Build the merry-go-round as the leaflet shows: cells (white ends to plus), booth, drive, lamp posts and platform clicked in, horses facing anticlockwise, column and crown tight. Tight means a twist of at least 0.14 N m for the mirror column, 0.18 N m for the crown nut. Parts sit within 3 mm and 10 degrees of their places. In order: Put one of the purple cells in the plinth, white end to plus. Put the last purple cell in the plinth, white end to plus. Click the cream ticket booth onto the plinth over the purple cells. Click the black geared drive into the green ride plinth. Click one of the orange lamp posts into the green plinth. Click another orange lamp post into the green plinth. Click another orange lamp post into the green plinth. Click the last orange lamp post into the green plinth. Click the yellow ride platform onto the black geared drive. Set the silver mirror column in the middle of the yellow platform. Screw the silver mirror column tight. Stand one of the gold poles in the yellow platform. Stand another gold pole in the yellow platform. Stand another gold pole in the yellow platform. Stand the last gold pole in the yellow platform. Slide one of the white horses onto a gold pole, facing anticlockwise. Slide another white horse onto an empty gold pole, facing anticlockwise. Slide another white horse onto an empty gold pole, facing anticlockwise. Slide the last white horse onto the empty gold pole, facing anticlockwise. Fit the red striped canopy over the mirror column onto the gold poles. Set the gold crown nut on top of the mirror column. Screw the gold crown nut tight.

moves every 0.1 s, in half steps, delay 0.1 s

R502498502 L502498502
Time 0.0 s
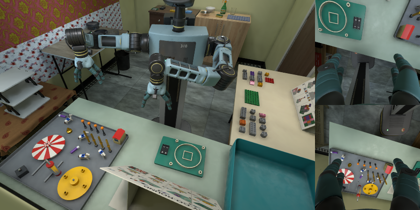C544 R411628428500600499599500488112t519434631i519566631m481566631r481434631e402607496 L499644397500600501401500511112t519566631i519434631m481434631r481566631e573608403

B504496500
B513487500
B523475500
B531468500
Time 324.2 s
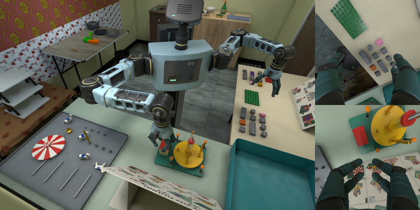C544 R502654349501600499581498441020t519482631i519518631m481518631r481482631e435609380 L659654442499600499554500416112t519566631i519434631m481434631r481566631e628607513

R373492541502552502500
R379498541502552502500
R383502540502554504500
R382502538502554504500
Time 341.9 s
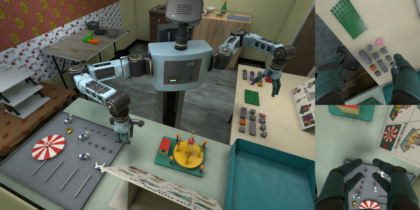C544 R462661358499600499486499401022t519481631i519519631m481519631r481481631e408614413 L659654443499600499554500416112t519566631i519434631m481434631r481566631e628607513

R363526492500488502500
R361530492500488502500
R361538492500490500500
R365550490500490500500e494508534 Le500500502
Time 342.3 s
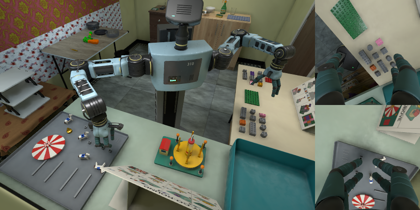C544 R440665356499600500493500400022t519481631i519519631m481519631r481481631e405614424 L659654442499600499554500416112t519566631i519434631m481434631r481566631e628607513

R385558492
R412564496500494502500
R446558500
R472550502
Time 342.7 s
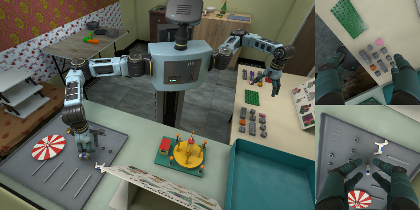C544 R421673354500600501498501400022t519481631i519519631m481519631r481481631e404615429 L658654443499600499554500416112t519566631i519434631m481434631r481566631e628607513

R490532501
R498518500
hold
hold
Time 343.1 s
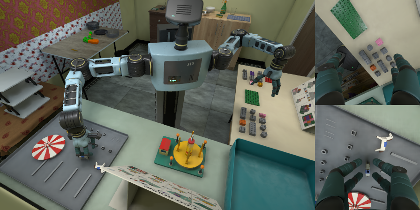C544 R417680354499600501499501400022t519481631i519519631m481519631r481481631e404615428 L658654443499600499554500416112t519566631i519434631m481434631r481566631e628607513

R502500502
hold
hold
hold
hold
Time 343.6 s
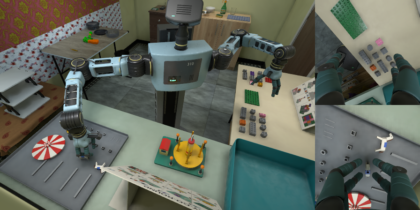C544 R417680354499600501498500400022t519481631i519519631m481519631r481481631e404615428 L658654443499600499554500416112t519566631i519434631m481434631r481566631e628607513

hold
hold
R502500500
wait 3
R502512500
R504524500
R504536500
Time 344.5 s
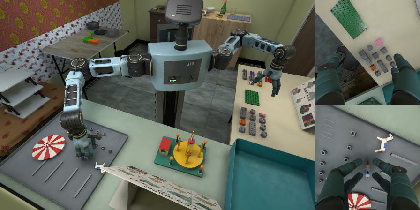C544 R418680354499600501498500400022t519481631i519519631m481519631r481481631e404615428 L658654443499600499554500416112t519566631i519434631m481434631r481566631e628607513

R506540500
R504534500
R502524500
R500512500
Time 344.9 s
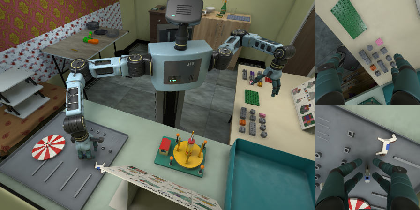C544 R419687354499600501498501400022t519481631i519519631m481519631r481481631e405615426 L658654442499600499554500416112t519566631i519434631m481434631r481566631e628607513

hold
hold
hold
Rt500504500i500496500m500496500r500505500
hold
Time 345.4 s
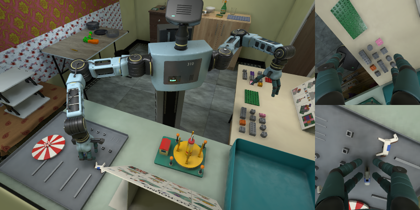C544 R418688354499600501498501400022t519481631i519519631m481519631r481481631e405615426 L658654443499600499554500416112t519566631i519434631m481434631r481566631e628607513

Ri500496500m500496500r500505500
Rt500504500i500496500m500496500r500505500
Rt500504500i500496500m500496500r500505500
Rt500504500i500496500m500496500r500505500
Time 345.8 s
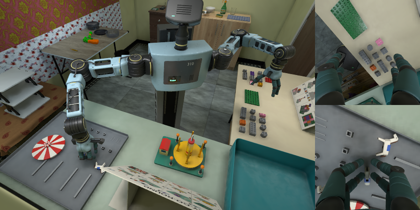C544 R418688354499600501498501400011t519487631i519514631m481514631r481488631e405615426 L658654443499600499554500416112t519566631i519434631m481434631r481566631e628607513

Rt500504500i500496500m500496500r500505500
Rt500504500i500496500m500498500r500501500
Rt500504501i500496501m500501500
Rt500504500i500496500
